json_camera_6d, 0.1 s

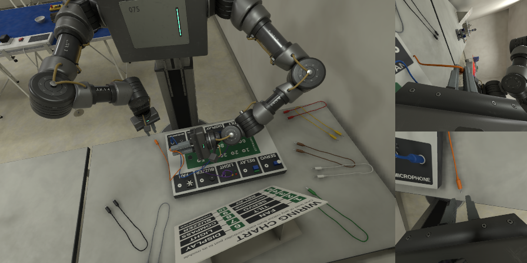R -216 1 951, 7 57 82, -83 49 -27, 22. L -82 69 746, -96 26 9, -28 -85 -45, 11. Base. Camera 831, -6 -57 -82
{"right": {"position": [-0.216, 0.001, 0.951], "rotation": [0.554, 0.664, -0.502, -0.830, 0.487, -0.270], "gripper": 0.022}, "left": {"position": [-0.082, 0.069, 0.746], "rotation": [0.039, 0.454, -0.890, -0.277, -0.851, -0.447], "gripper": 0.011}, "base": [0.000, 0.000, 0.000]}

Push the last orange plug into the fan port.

{"right": {"position": [-0.216, 0.007, 0.958], "rotation": [0.554, 0.664, -0.503, -0.830, 0.488, -0.270], "gripper": 0.022}, "left": {"position": [-0.082, 0.069, 0.746], "rotation": [0.039, 0.454, -0.890, -0.277, -0.851, -0.446], "gripper": 0.000}, "base": [0.000, 0.000, 0.000]}
